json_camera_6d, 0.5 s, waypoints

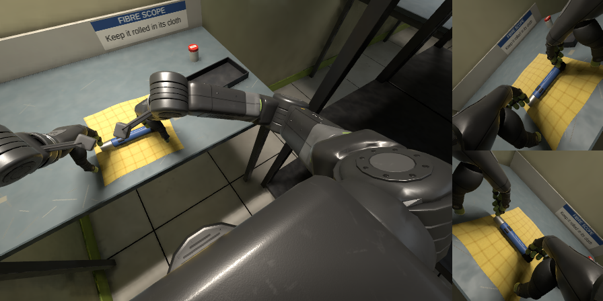R -203 -58 537, -5 49 87, -75 -59 30, 64, tips 15 7 125, 21 86 126, 4 86 126, -13 87 122, -27 87 109. L -347 13 485, -4 50 87, 23 85 -48, 64, tips 15 -8 125, 21 -87 126, 4 -86 125, -12 -87 122, -27 -89 109. Base. Camera 1323, 4 -50 -86
{"right": {"position": [-0.203, -0.058, 0.537], "rotation": [-0.659, 0.639, -0.397, -0.751, -0.590, 0.296], "gripper": 0.064, "thumb": [0.015, 0.007, 0.125], "index": [0.021, 0.086, 0.126], "middle": [0.004, 0.086, 0.126], "ring": [-0.013, 0.087, 0.122], "little": [-0.027, 0.087, 0.109]}, "left": {"position": [-0.347, 0.013, 0.485], "rotation": [0.972, -0.179, 0.151, 0.230, 0.849, -0.476], "gripper": 0.064, "thumb": [0.015, -0.008, 0.125], "index": [0.021, -0.087, 0.126], "middle": [0.004, -0.086, 0.125], "ring": [-0.012, -0.087, 0.122], "little": [-0.027, -0.089, 0.109]}, "base": [0.000, 0.000, 0.000]}

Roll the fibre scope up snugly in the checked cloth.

{"right": {"position": [-0.179, -0.052, 0.540], "rotation": [-0.609, 0.674, -0.418, -0.792, -0.543, 0.278], "gripper": 0.064, "thumb": [0.015, 0.006, 0.125], "index": [0.021, 0.086, 0.126], "middle": [0.004, 0.086, 0.126], "ring": [-0.013, 0.087, 0.122], "little": [-0.027, 0.089, 0.109]}, "left": {"position": [-0.326, 0.024, 0.490], "rotation": [0.975, -0.170, 0.145, 0.219, 0.850, -0.480], "gripper": 0.064, "thumb": [0.015, -0.007, 0.125], "index": [0.021, -0.087, 0.126], "middle": [0.004, -0.086, 0.125], "ring": [-0.012, -0.087, 0.122], "little": [-0.027, -0.090, 0.109]}, "base": [0.000, 0.000, 0.000]}
